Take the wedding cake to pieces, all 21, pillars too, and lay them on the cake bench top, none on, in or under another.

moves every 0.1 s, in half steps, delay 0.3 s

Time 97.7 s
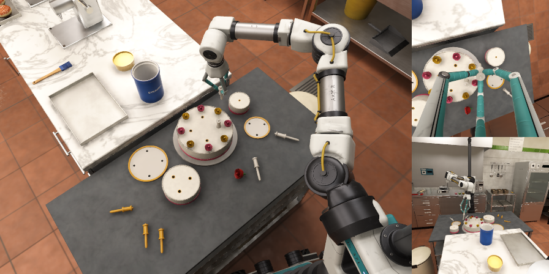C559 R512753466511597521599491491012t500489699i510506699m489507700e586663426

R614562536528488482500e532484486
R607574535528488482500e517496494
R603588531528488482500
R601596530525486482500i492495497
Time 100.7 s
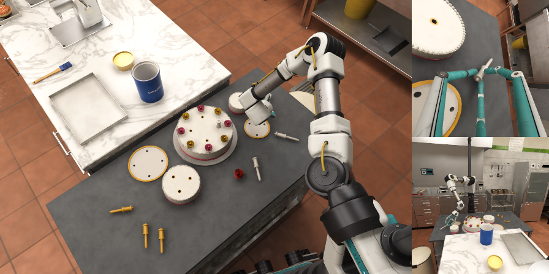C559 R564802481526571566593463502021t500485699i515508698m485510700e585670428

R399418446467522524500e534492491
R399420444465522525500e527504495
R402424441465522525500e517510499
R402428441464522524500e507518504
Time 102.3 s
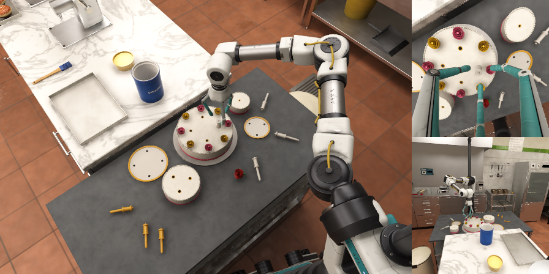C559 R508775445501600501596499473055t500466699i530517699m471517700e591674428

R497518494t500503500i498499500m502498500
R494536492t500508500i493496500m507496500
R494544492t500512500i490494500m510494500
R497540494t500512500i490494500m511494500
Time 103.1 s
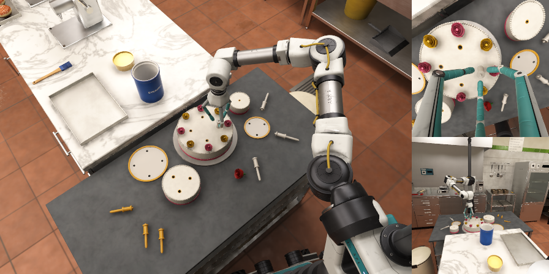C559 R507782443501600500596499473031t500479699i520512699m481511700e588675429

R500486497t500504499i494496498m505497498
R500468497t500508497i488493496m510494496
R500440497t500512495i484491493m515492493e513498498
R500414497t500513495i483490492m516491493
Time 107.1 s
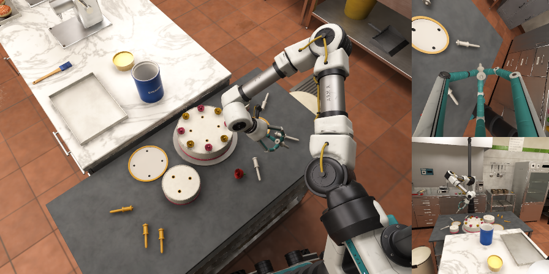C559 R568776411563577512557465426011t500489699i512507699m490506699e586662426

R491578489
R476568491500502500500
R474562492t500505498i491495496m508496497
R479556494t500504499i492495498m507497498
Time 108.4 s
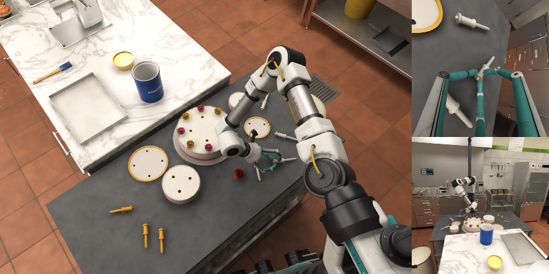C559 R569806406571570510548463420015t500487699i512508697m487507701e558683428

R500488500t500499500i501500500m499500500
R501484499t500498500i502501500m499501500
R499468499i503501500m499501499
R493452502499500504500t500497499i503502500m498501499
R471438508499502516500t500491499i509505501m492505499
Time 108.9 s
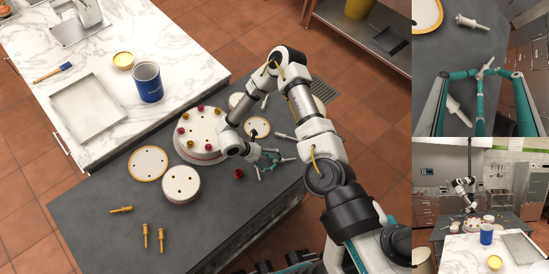C559 R569806407571570510548463420017t500486700i512508697m485508701e559682429

R444432519499506527500t500486500i514508502m489507499e574456501
R423430526498508534500t500484501i517509502m487508500
R412434532498508540500t500486500i514507501m489507500
R408438534497508541500t500492500i507504501
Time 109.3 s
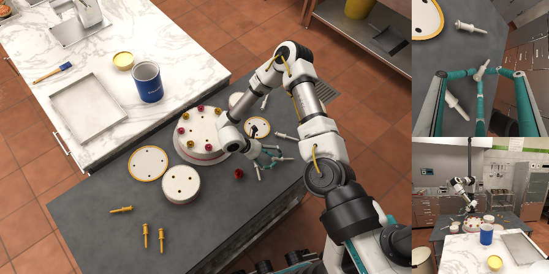C559 R567799407568573510549465420027t500481699i517511697m482510700e564677429

R408440534498510542500i501501500
R408438534498510542500i498499500e565486492
R408438531498510542500
R408442531497508544500
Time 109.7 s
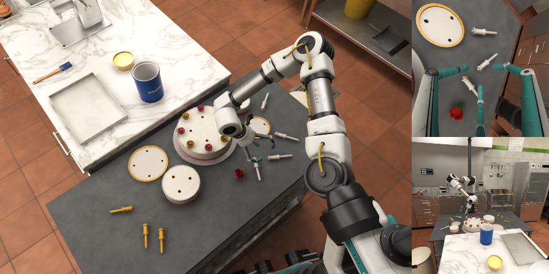C559 R551790412551586506552475418065t500462699i535520699m467519700e578670428

R408450531497508544500
R405468534497510544500
R409490532498510542500e520528502
R426510526500508533500
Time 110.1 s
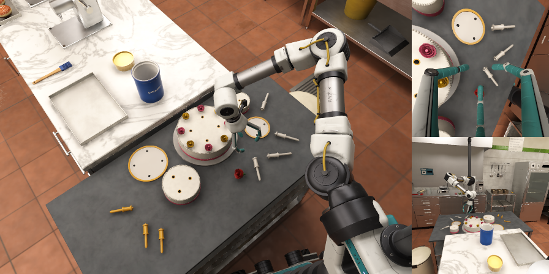C559 R534781417529596502552486416064t500462700i534520699m467520700e589667427

R447522516501504523500
R471520508
R487510502500500506500
hold
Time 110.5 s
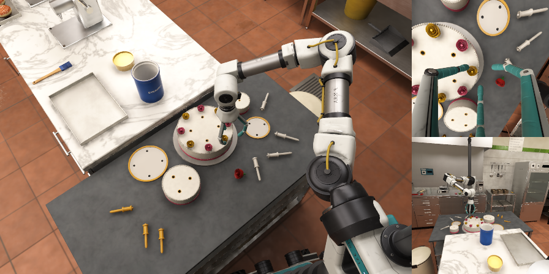C559 R517779423506600500549497413064t500462700i534519699m467520700e593670427

hold
hold
hold
R501520499t500506500i495497500m505497500
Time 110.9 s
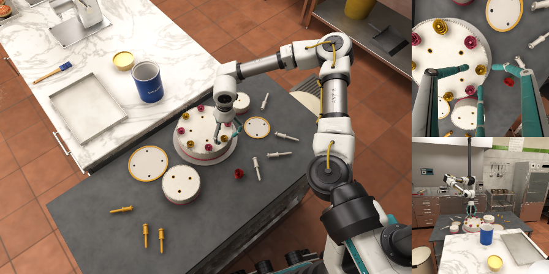C559 R513782424501600500549499413064t500462700i534519699m467520700e593672427

R506538500t500511500i490494500m510494500
R506544500t500512500i490494500m511494500
R503534500t500512500i489494500m511493500
Rt500512500i490494500m511493500
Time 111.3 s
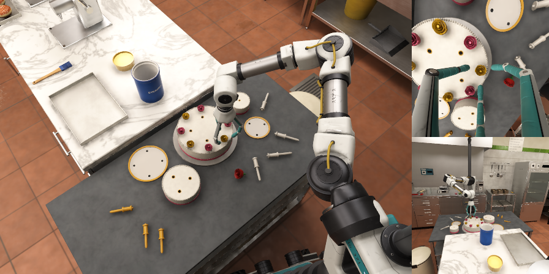C559 R513784424500600500549500413057t500466700i531518700m469518700e593672427

R501506496t500502499i497498499m503498499
Rt500506498i492496497m508496497
R501496496t500510496i487493495m513493495
R500484497t500512497i487493496m514492496
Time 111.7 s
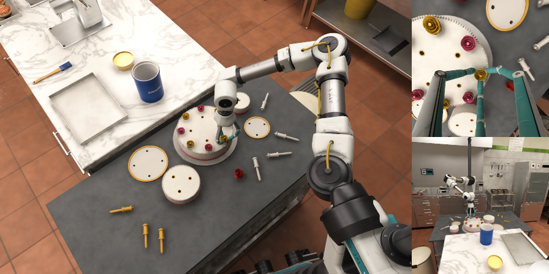C559 R513789425501600500549500413028t500480700i519511700m482510700e590673428

R500470497t500510497e510500498
R501452496i488492496m513492495e517498497
R503444497e518494495
R501454499e514494497
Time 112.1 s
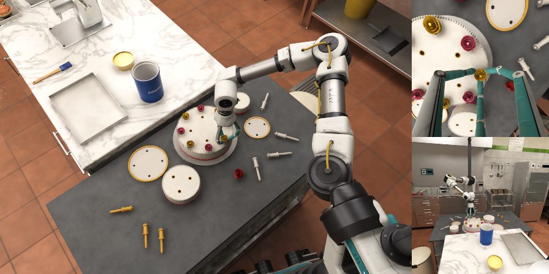C559 R513788424500600500549500413026t500481699i517510699m483510699e591672428

R501474499e506500500
hold
hold
hold
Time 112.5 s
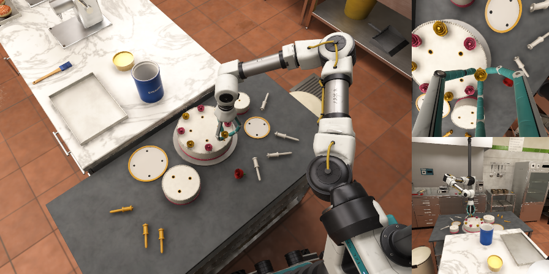C559 R513781424500600500549500413026t500481699i518510699m483510699e594671427

hold
R501498470498506490500t500507498i490494497m510494496
R501500441497510477500t500506499i492495498m508495498
R500502412493514466500t500505499i494496498m507496498
R500502401492516459500t500504499m506497498
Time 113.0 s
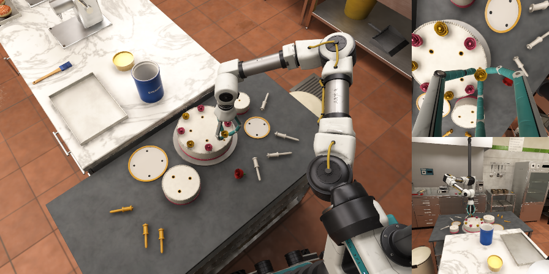C559 R513780424500600500549500413026t500481699i518510699m483510699e594671427

R501506397490518455500i495497499m506497498
R503512398490518455500t500503499i496497499m505497498e387542506
R503526401490520455500e388556502
R504538405492520456500m504497499
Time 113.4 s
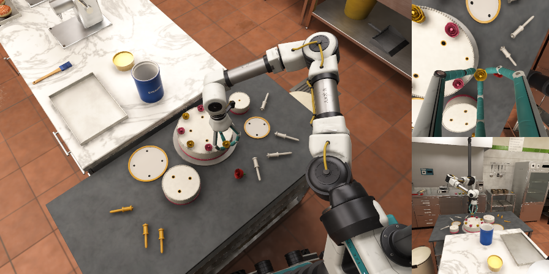C559 R515780410519598495540488409027t500480699i518510699m483510699e583672429

R504554414492518456500i496498499
R505564419492518456500t500503500m503498499
R505572419490518455500
R503574423490518458500
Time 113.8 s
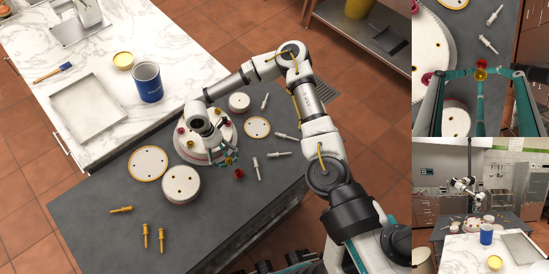C559 R517784393543589486525474407028t500480699i518510699m483510699e564680429

R502574439493514469500
R500570462495508482500
R492556485498504493500
R487542499
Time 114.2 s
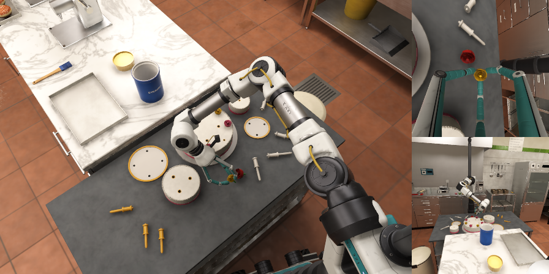C559 R519795379562575476507465407028t500480700i518511699m482510699e545691425

R487522502
hold
R500500500
hold
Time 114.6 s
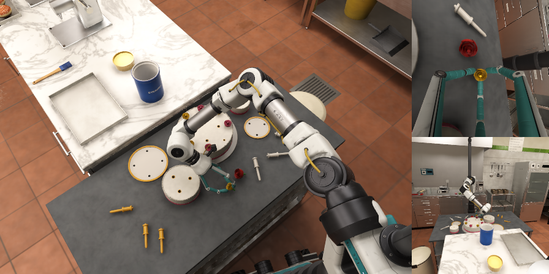C559 R517804376566570474502463407028t500480700i518511699m482510699e536699421

hold
hold
hold
R504498498
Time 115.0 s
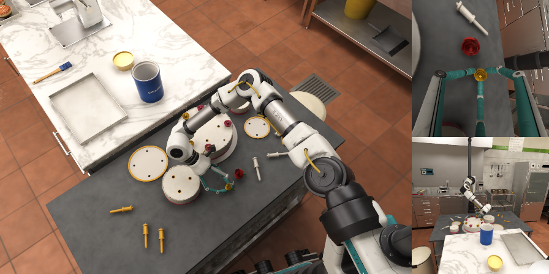C559 R516805376566571474502463407028t500480700i518510699m482510699e535700420

R506498500
hold
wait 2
R501496499t500502499i498498499m503498499
R501492499t500501500i499499500m501499500
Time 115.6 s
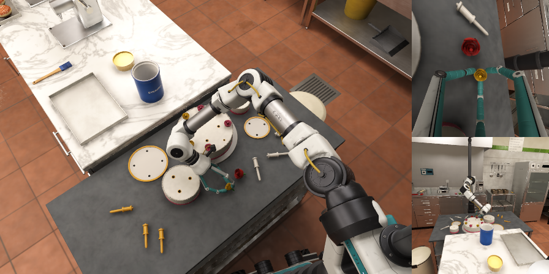C559 R517805376566571474502463407028t500480700i518510699m482510699e535700421

R501490499t500499500i501500500m499500500
R503484500t500499500i501501500m499501500
R503468500t500498500i502501500m498501500
R502450504500498503500t500497500i502502500m498501500
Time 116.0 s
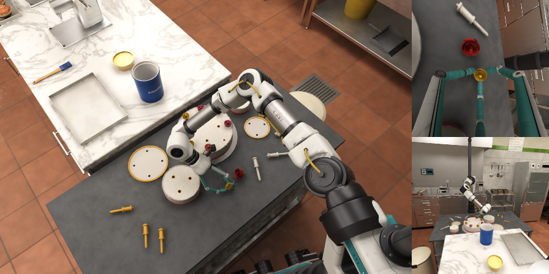C559 R517804376566571474502463407029t500480700i519511699m482510699e535700421

R495430514502492513500t500494500i505503500m495503500
R489420523501484523500t500489500i509505500m491505500
R485418533502478530500t500486500i512507500m488507500
R483424539504474534500i508505500
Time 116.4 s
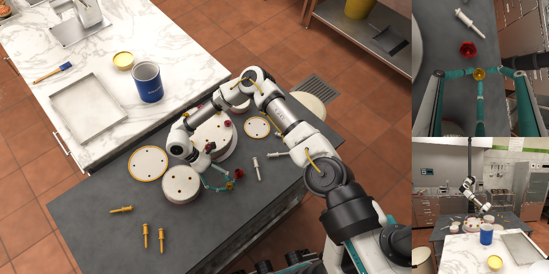C559 R516799377565572475503464407035t500476700i521512699m479512699e537698422

R481426543502474535500t500496500
R482430546502474535500
R480436547502474535500
R479444549504474537500e565472512
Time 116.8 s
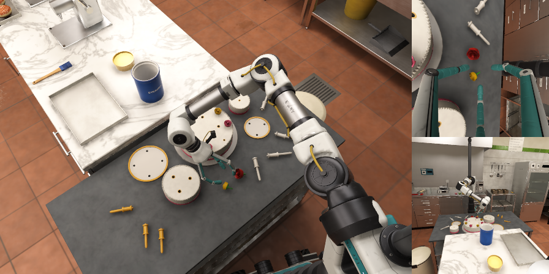C559 R513787384554582483521467408063t500462700i533519699m467519699e546690426

R478456553504474537500e567480511
R475468559504474537500e568482509
R475480564502474535500e561478505
R474490569504472537500e565478504
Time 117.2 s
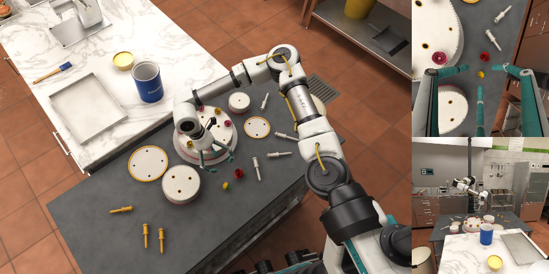C559 R508778393537592491541475412064t500462700i533519699m467519699e557683428

R472500567504472537500
R472510562504474537500
R480522550502480530500
R490530534502486521500
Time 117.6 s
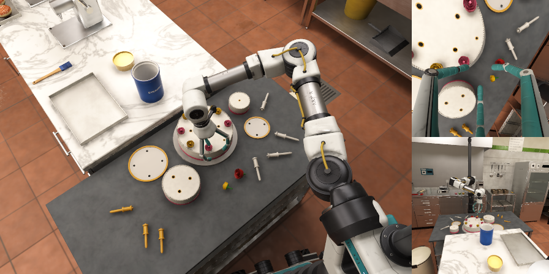C559 R502776405518598497559487420064t500462700i533519699m467519699e568679430

R495524517502492513500
hold
hold
hold
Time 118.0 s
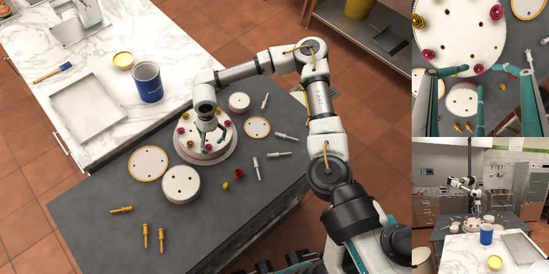C559 R497781414502600500569498427064t500462700i533519699m467519699e577677430

hold
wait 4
R501518496t500506500i495497500m505497500
R500538494t500511500i491494500m510495500
R498544496t500512500i490494500m510494500
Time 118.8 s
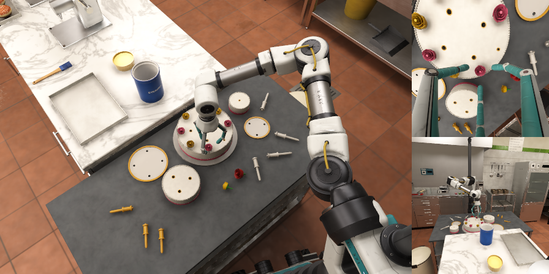C559 R497782414500600500569500428064t500462700i533519699m467519699e577677430

R500534497t500513500i490494500m510494500
Rt500512500i490494500m510494500
Rt500503499i497499499m503498499
Rt500506498i493496498m507496498
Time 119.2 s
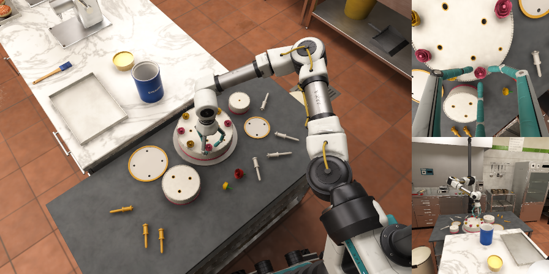C559 R496788414501600500569499428040t500474700i523513699m477513699e575678430

Rt500510496i488493496m511494496
R501486499
R501472499
R501452499t500508498e518502501
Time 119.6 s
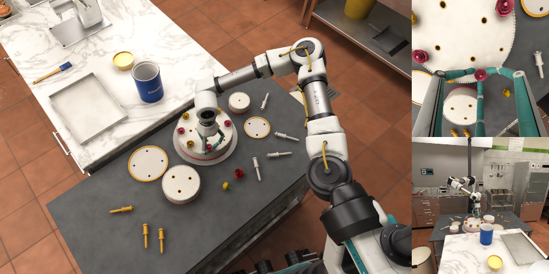C559 R497789414500600500569500428027t500480699i518510699m483510699e575678430

R503444497t500506499i492494498m507495498
R503456497
Ri492494497
R500490497
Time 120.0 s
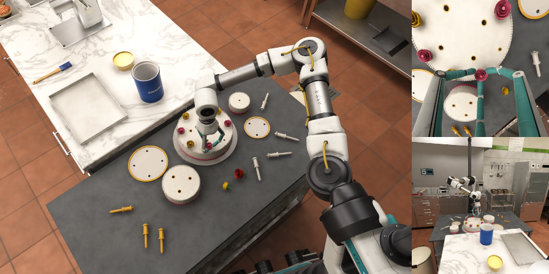C559 R496785414500600500569500428026t500481699i518511699m483510699e576677430

hold
hold
hold
R526492502504494493500t500505499i494495498m506497498
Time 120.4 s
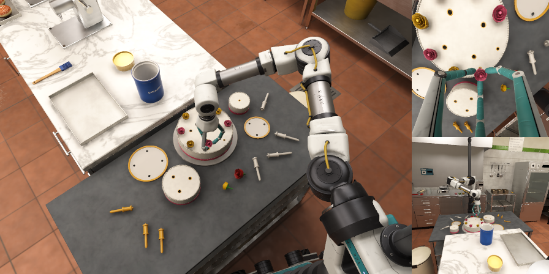C559 R497781414500600500569500428027t500481699i518510699m483510699e578677430

R551488507508490483500t500504499i496496499m504498499
R578488510513484474500t500503499i497497499m503498499
R592494510516480468500
R601506513517480464500
R604518512516480463500e493490499
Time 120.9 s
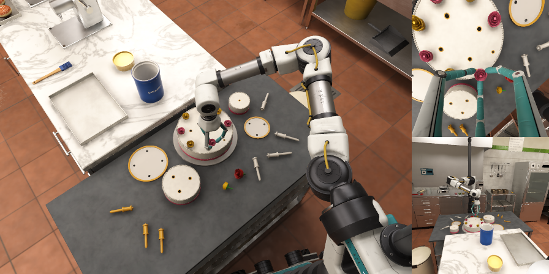C559 R502780415506600503572498430027t500480699i518510699m483510699e579676429

R602532514516480463500e482496499
R601542515517478464500e473500499
R601548515519478463500e466502501
R598548515517478464500t500503499m502498499
